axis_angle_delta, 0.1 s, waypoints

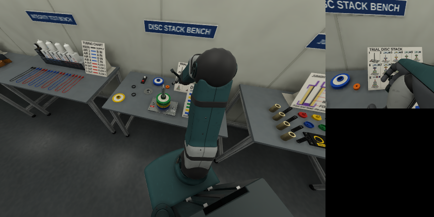R 626 -185 316, 54 30 -79, 49 -87 0, 37, tips 15 11 113, 15 82 114, 6 43 74. Base. Camera 7 147 850, 58 -21 -79, -34 -94 0

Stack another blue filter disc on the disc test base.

position: 0.3 0.0 -0.2; rotation: -0.32 0.91 -0.27 0.2; gripper: 3.7; thumb: 0.1 0.0 0.0; index: 0.0 0.1 0.0
base: 6.2 0.0 0.1
